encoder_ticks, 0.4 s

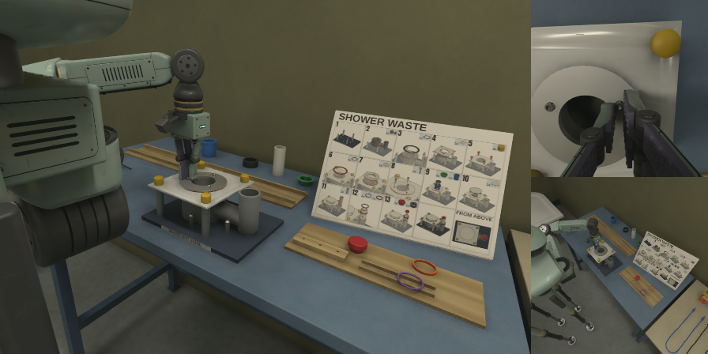R joints -84 104 66 126 65 100 136, 556 107 969, 0 0 -100, 5 100 0, 8. Torso joints 618. Base. Camera 40 -398 1252, 81 46 -37, 52 -85 7
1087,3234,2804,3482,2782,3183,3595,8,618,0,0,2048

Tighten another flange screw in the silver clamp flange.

1097,3217,2799,3484,2790,3197,3801,20,619,0,0,2048
